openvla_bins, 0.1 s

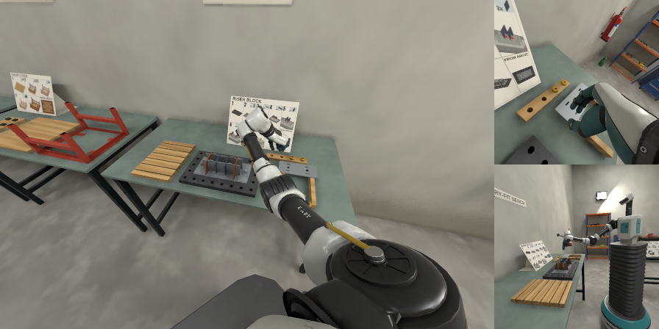R 146 -82 815, 0 58 82, 100 -5 3, 18, tips 15 30 124, 24 63 126, 6 63 125, -9 40 66, -21 39 59. Base. Head -32 42. Camera 636, 1 -73 -68

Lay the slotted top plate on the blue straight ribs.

132 129 128 126 121 119 111 128 118 128 128 138 128 128 138 128 128 128 128 128 128 128 128 128 128 128 128
